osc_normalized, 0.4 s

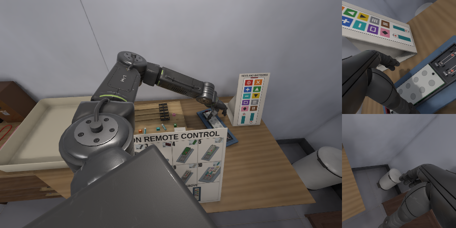R 505 -161 380, 0 0 -100, 100 0 0, 81, tips 13 -10 103, 18 89 104, 3 89 105, -11 90 102, -24 88 86. L 550 273 67, 0 0 -100, -97 26 0, 81, tips 13 10 103, 20 -89 104, 5 -89 105, -8 -34 55, -18 -33 50. Base. Head 53 49. Camera 101 62 600, 39 52 -76, 80 -61 0

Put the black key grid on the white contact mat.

[0.000, 0.000, 0.000, 0.000, 0.000, 0.000, -1.00, 0.000, 0.000, 0.000, 0.000, 0.000, 0.000, 0.000, 0.000, 0.000, 0.000, 0.000, 0.000, 0.000, 0.000, 0.000, -0.191, 0.287, 0.000, -0.001, 0.002, -0.076, -0.57, -0.006, -0.063, 0.003, 0.000, 0.064, 0.005, 0.000, 0.063, 0.000, 0.000, 0.000, 0.000, 0.000, 0.000, 0.000, 0.000, 0.000, 0.000, 0.000, 0.000]
